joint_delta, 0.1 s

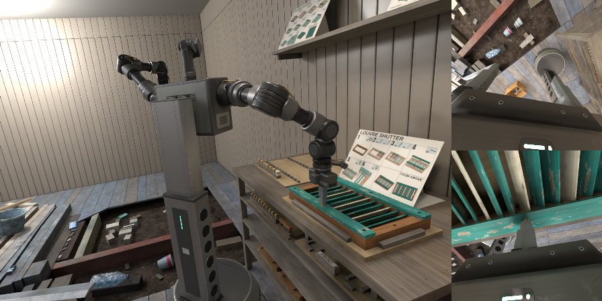R joints 91 137 -123 100 -58 -7 -89, -44 -664 96, -1 0 -100, -64 -77 1, 0. L joints 2 129 7 123 -73 37 130, 335 496 466, 0 0 -100, 0 -100 0, 110. Torso joints 883. Base. Camera -1004 -881 560, 80 54 -24, 54 -84 -11

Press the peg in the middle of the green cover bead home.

R476504530528489509520515 L501500498497499501496500 B500500500
